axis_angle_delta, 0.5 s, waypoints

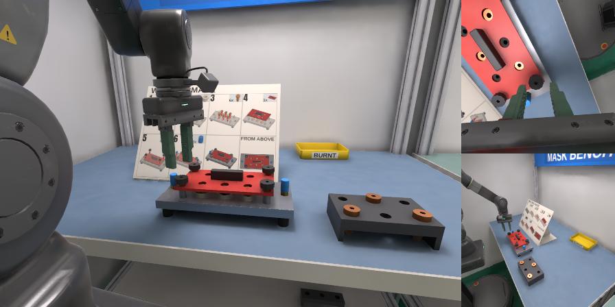R 392 14 126, 0 0 -100, -96 28 0, 35. Base. Camera -9 -212 265, 92 28 -28, 28 -96 -2

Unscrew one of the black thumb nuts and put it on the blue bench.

position: 0.5 0.2 -4.2; rotation: -0.29 0.75 0.60 0.2
base: 0.0 0.0 0.0
